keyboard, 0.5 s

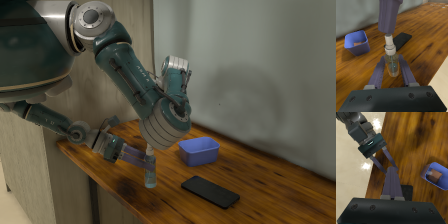R -55 380 860, -31 91 28, 68 0 74, 0. L -52 471 860, 90 44 -2, -2 0 -100, 35. Camera 546, 0 34 94, 100 0 0

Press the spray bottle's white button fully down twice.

R> f14 L> x10
